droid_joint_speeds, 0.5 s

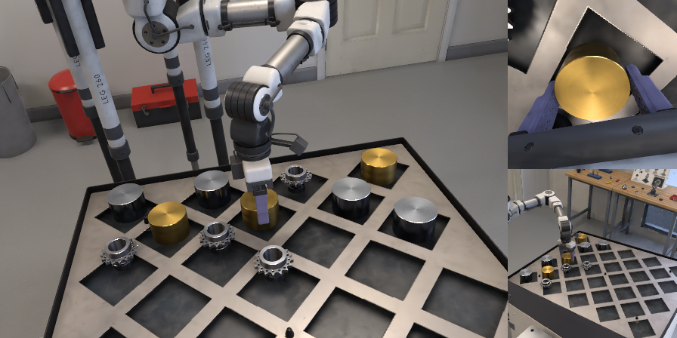R joints -58 94 92 121 92 81 51, 679 -30 38, 11 -5 -99, 90 -41 12, 75. Torso joints 682. Base. Camera 1230 -342 676, -66 37 -65, 55 83 -8

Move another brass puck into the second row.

[-0.02, 0.00, 0.01, 0.04, 0.02, -0.01, -0.02, 0.41, 0.000, 0.000, 0.000, 0.000]
